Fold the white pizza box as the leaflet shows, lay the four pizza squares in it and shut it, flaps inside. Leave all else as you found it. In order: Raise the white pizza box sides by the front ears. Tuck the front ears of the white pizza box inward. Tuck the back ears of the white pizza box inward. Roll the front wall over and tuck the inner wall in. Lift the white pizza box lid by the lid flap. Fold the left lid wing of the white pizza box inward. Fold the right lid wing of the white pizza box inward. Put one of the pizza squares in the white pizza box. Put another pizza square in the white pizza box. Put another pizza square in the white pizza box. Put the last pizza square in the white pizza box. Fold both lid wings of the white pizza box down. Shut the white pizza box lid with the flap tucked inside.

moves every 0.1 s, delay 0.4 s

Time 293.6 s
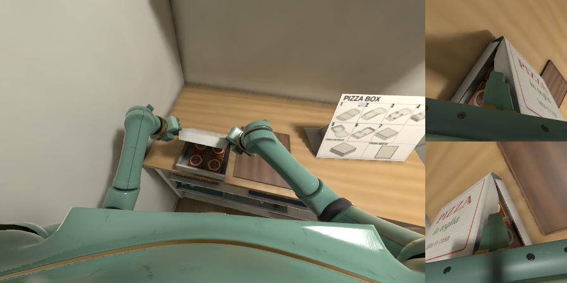C557 R520629327483587546582538457000e581608259 L463629341534584542589457515000e431615255

R498506495 L500505495
R498505495 L500505495
R498505495 L500505495
R498505495 L499505495
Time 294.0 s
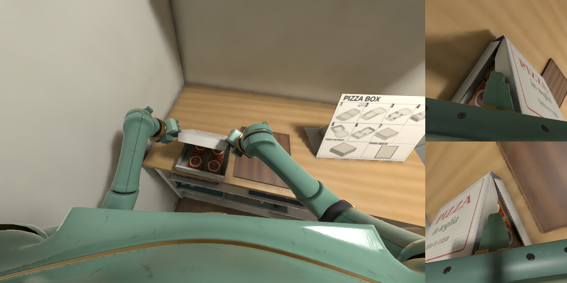C557 R520630326483587546582538457000e581609258 L463630339534584542589456515000e430615253

R498506495 L499506495
R498507496 L500506495
R498506496 L500505496
R499505497 L500505496
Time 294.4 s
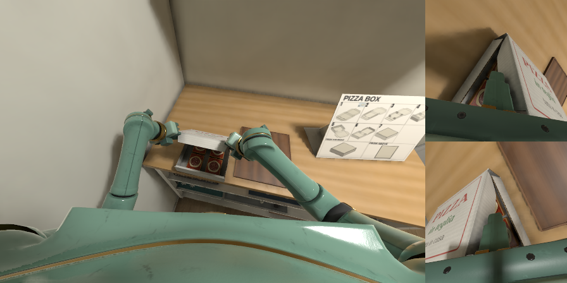C557 R519632324483587546582539457000e581609256 L463632338534584542589456515000e429615250

R499505497 L500505496
R499504497 L500504497
R500503498 L499502498
hold
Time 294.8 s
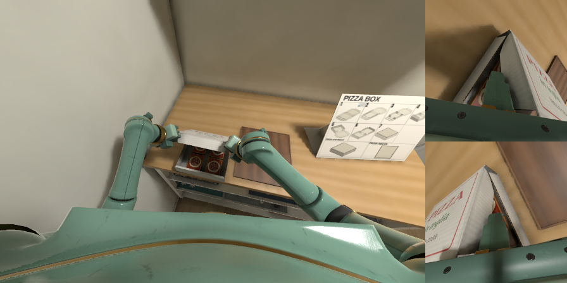C557 R518634322483587546582538457000e581610255 L462634336534584542589456515000e429616248

hold
hold
hold
hold
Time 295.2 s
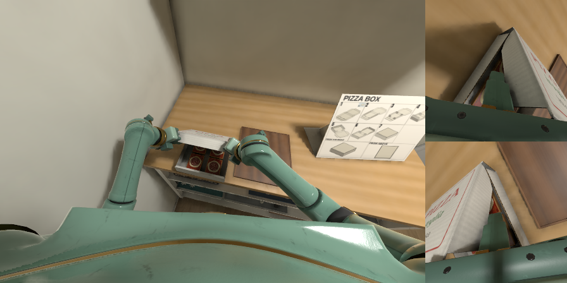C557 R518636321483587545582539457000e582610254 L462636335534584542589456515000e429616246

R504499496 L498500497e503500497
R510498492 L496500494
R516498489 L493500490
R520498489 L491500488
R519498492500499499500 L492500485
R515498496500497499500 L495500484499501501514
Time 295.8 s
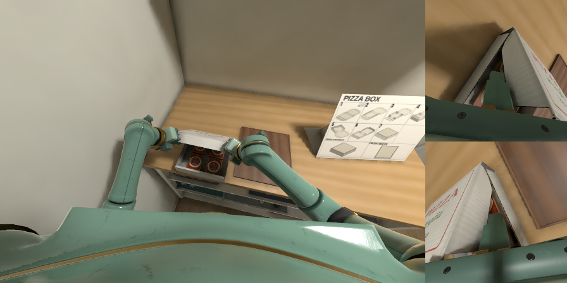C557 R519636321483587545582539457000e582610253 L462636334534584542589456515000e429616246

R512499500499493498500 L498501483499502502508
R512500504499490497500 L500502483499504504506
R511499507499487497500 L501503482499506506500
R510499508500484496500 L503502482499507507511
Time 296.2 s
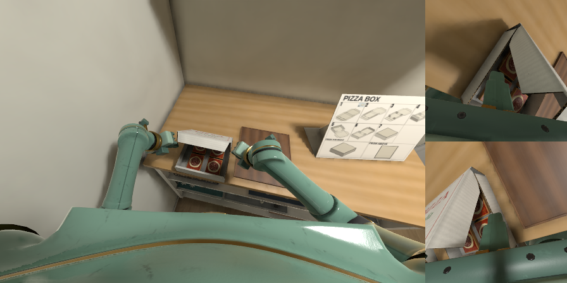C557 R526635317483587546582538458000e589609249 L459636330534584542589456515000e427616241

R508499508500483496500 L504502482498508508500
R507500509499483496500 L505503483498508508512
R505500510499483496500 L505503485498508508500
R504500510499484496500 L506504485498508507513
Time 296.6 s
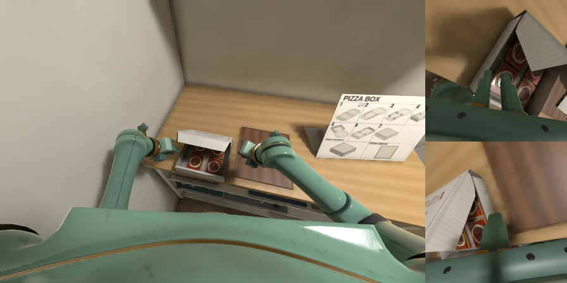C557 R531635318480588542588535469000e596605250 L458637322532586539592461511015e425616236

R503500509500485496500 L507504485499508507500
R502500510500486497500 L508505485499508507517
R501500511500486497500 L509506484498507507500
R501500512499487496500 L510507484498507507516
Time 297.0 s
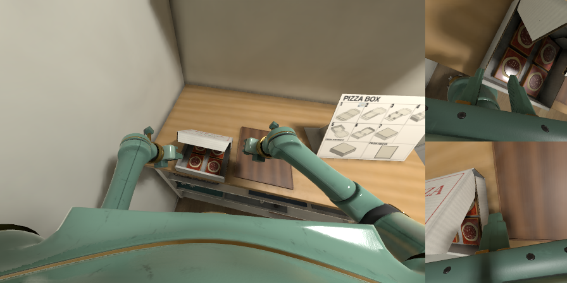C557 R534635322475590536595529491000e600600255 L460638315526590534596472501038e424616234

R501501513499487496500 L512508485499507507500
R501501513500486497500 L513509486499507507510
R500501513500486497500 L514510488498506506500
R500501514500487497500 L514510491499505505504
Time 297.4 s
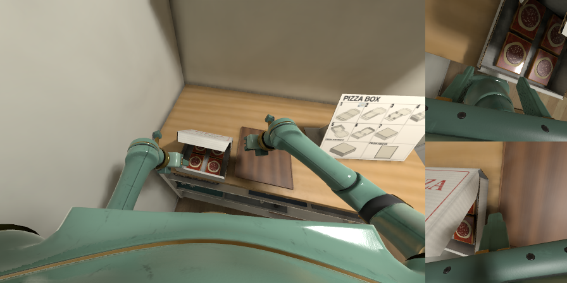C557 R535635326473591530596524512000e601597261 L463640309520593530598482491068e424616232

R499501515500487496500 L513512494499505504500
R497501515500487496500 L511514496499504503500
R496501514499486497500 L510514498499503502500
R496502514499486497500 L508513499
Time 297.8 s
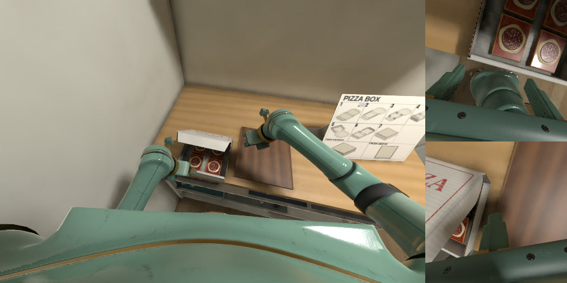C557 R535636332472593524593520530000e600595267 L469644304513596526598492481094e427616231

R494501515500486496500 L506511500500501501500
R490501516500486496500 L504508500500501501504
R485501519500485496500 L501504500
R480502522500484496500 L500501500
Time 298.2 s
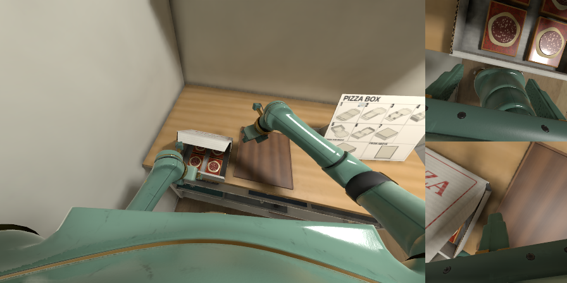C557 R534636338473595518586515548000e596593273 L474649302510596524597496476098e428617232

R476501524500485496500 L500500500500500500497
R472501523500486496500
R469501519500487497500
R468501515501489497500
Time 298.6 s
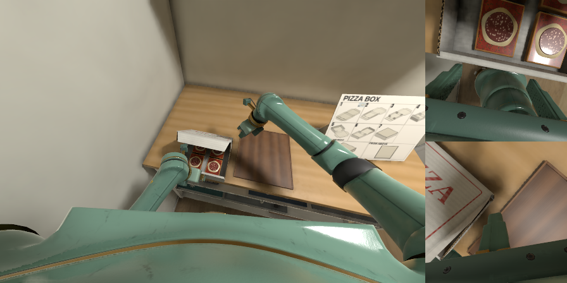C557 R530637345475596512575512565000e588590281 L475653302509597524597498475102e428617233

R469502510501492498500
R470503506501495498500
R472504501501497499500
R475505499501498499500
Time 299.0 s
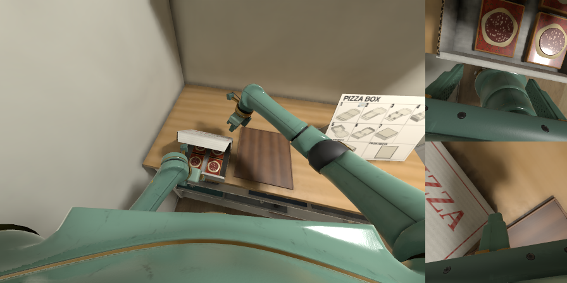C557 R519638354478597506560509580000e572585291 L475653302509597524597498475099e428617233

R480505497500499500500
R486503497
R493502498
hold
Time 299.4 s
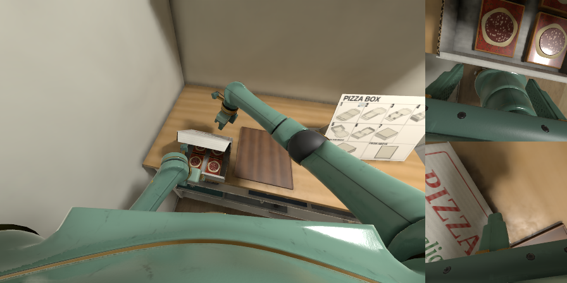C557 R507640357480598504553507585000e559581295 L475653302509597524597498475099e428617233

hold
hold
R500501499 L500500500
R499503499 L501500502
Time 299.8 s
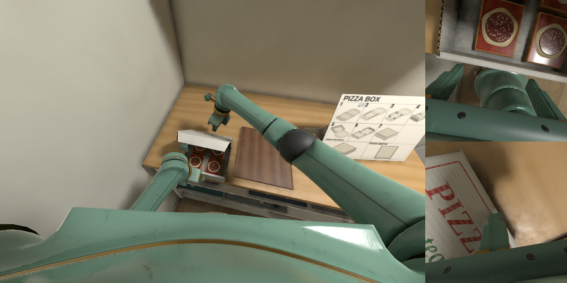C557 R500641356480598504552507585000e553581295 L475653302509597524597498475099e428617233

R499504498 L501500503
R499503496 L501500503
R499501495 L500500503
R499500496 L501499503
R499500497 L501499503
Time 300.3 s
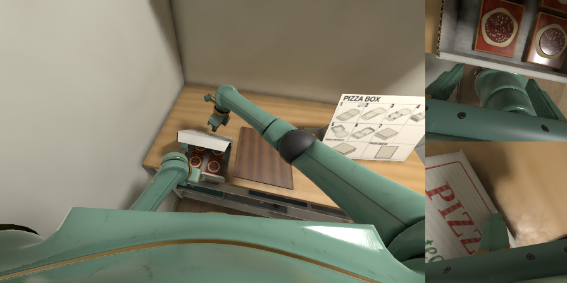C557 R500642356480598504552507585000e553581295 L476653302509597524597498475099e428617233

L501499504
R499499499 L502499506
L502499508
L502500507
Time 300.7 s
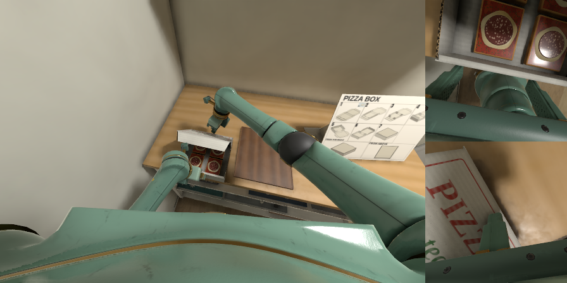C557 R500643355480598504552507585000e554582294 L476653304509597524597498475099e429617234

R499500500 L502499506
L501499506501499499500
R500500500 L501499507
R500500500 L501500507
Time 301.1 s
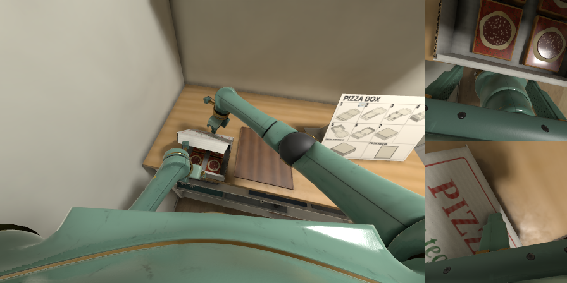C557 R500643354480598505552507585000e554583294 L476653305509597524597498474099e430617236

hold
hold
hold
L500499501
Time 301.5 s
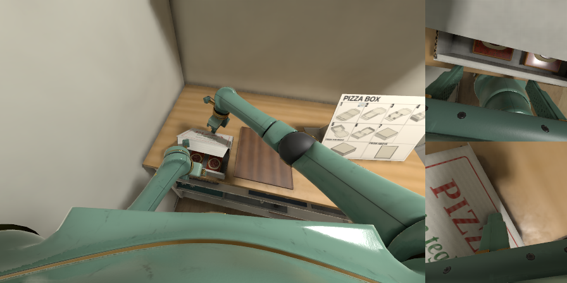C557 R500643355480598505552507585000e554582294 L477653308509597524597497474099e431617237

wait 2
L500499501502499500500
R500500498500501500500 L500499501505499499500
R499500497499502501500 L500499501507499498500
R499500496499503501500 L499499501509500498500
R498499495499504501500 L499499501509500498500
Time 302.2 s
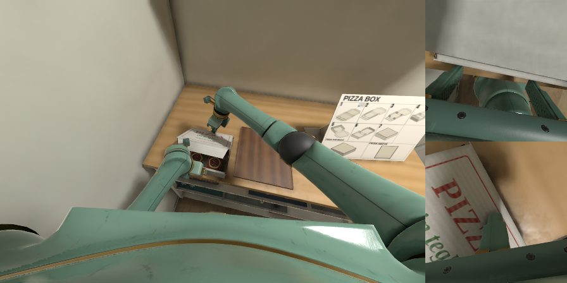C557 R500643355480598505552507585000e554582294 L477653308509597524597497474099e431617238

R498499494499504501500 L500500501508500498500
R499498494499504501500 L501500500507500498500
R499498494499503501500 L500499500505500499500
R499498493499503501500 L500499500
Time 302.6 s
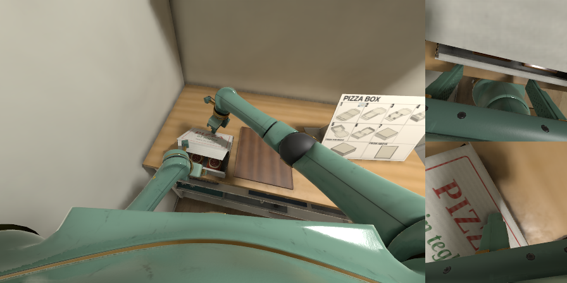C557 R500643354479598504554508584000e554583294 L477653309511594532597498474099e426617236

R499498493499504501500
R499498493499504501500
R499498493499503501500
R499499493499503501500
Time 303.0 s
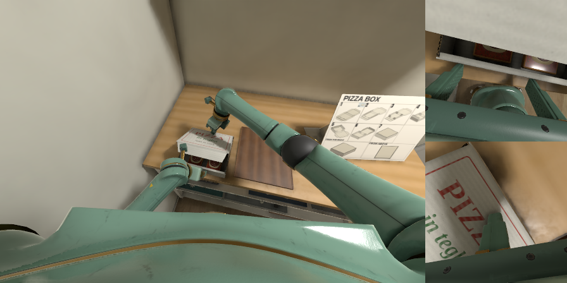C557 R499642352479598505558509581000e556585293 L477653309513590541597498474099e422616234

R499498493499503501500
R499498493499503501500
R499498494499503501500
R499499494499503501500
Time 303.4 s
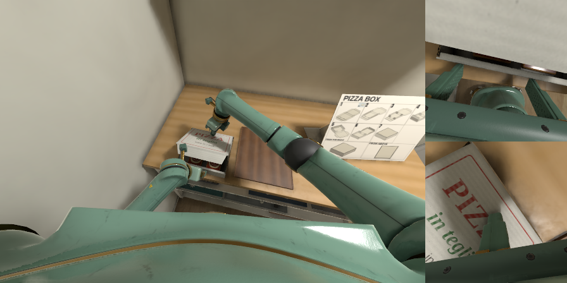C557 R499641349477597505562510578000e558586292 L477653309513590542597498474099e422616234

R499499493499503501500
R499499493499503501500
R498499493499503501500
R498499494499503500500
